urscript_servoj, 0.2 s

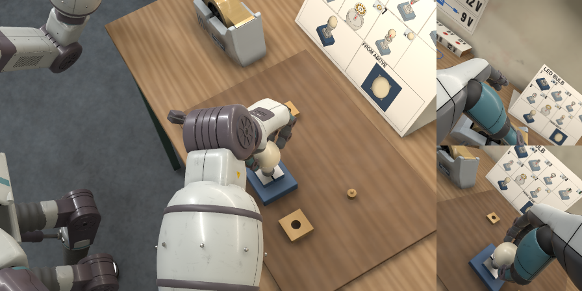R joints 105 68 -57 132 73 -74 34, 625 -213 124, 0 0 -100, 88 47 0, 45, tips 21 23 153, 33 88 154, 9 89 154. L joints 56 34 11 138 45 -84 91, 680 257 223, 50 -77 -40, -81 -58 10, 119, tips 21 13 152, 30 -130 154, 6 -130 154. Torso joints 279. Camera 460 -693 957, 9 53 -84, 92 -37 -14
servoj([1.8348, 1.1888, -0.9972, 2.2960, 1.2690, -1.2881, 0.5854]) # right
rq_move(158) # right
set_thumb([0.021, 0.023, 0.153]) # right
set_index([0.033, 0.088, 0.154]) # right
set_middle([0.009, 0.089, 0.154]) # right
servoj([0.9790, 0.5984, 0.1846, 2.4004, 0.7929, -1.4676, 1.5825]) # left
rq_move(0) # left
set_thumb([0.021, 0.013, 0.152]) # left
set_index([0.030, -0.130, 0.154]) # left
set_middle([0.006, -0.130, 0.154]) # left
set_torso([0.279])

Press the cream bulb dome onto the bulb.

servoj([1.8342, 1.1889, -0.9972, 2.2958, 1.2687, -1.2866, 0.5856]) # right
rq_move(159) # right
set_thumb([0.021, 0.022, 0.153]) # right
set_index([0.033, 0.089, 0.154]) # right
set_middle([0.009, 0.089, 0.155]) # right
